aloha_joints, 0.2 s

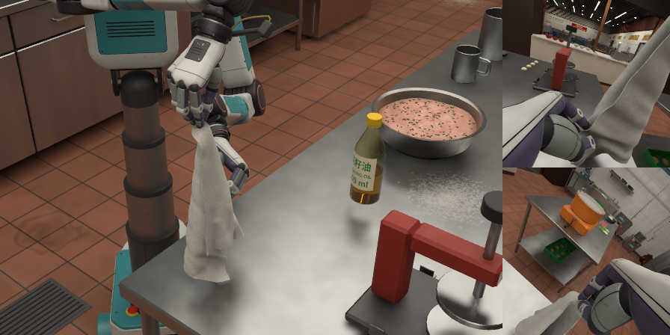R joints 103 -17 -89 46 64 -103 98, 592 148 364, -1 0 -100, 76 -64 0, 0, tips 16 46 119, 21 59 122, 4 57 122, -12 53 120, -28 56 107. L joints 2 15 -16 122 -19 -65 103, 532 175 143, 71 -41 -57, -50 -87 0, 0, tips 16 -42 123, 22 -57 121, 3 -50 124, -13 -48 120, -28 -50 106. Torso joints 505. Camera 1591 122 914, -83 10 -55, 11 99 1
[0.042, 0.264, -0.274, 2.124, -0.330, -1.137, 1.794, 0.00, 0.016, -0.042, 0.123, 0.022, -0.057, 0.121, 0.003, -0.050, 0.124, -0.013, -0.048, 0.120, -0.028, -0.050, 0.106, 1.802, -0.301, -1.562, 0.807, 1.115, -1.802, 1.708, 0.00, 0.016, 0.046, 0.119, 0.021, 0.059, 0.122, 0.004, 0.057, 0.122, -0.012, 0.053, 0.120, -0.028, 0.056, 0.107, 0.505]

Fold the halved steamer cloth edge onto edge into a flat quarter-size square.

[0.022, 0.284, -0.255, 2.159, -0.307, -1.147, 1.785, 0.00, 0.015, -0.046, 0.122, 0.021, -0.059, 0.122, 0.004, -0.048, 0.123, -0.013, -0.048, 0.120, -0.028, -0.050, 0.106, 1.803, -0.301, -1.562, 0.806, 1.115, -1.802, 1.708, 0.00, 0.017, 0.054, 0.115, 0.020, 0.049, 0.119, 0.004, 0.054, 0.121, -0.012, 0.053, 0.120, -0.027, 0.056, 0.108, 0.505]
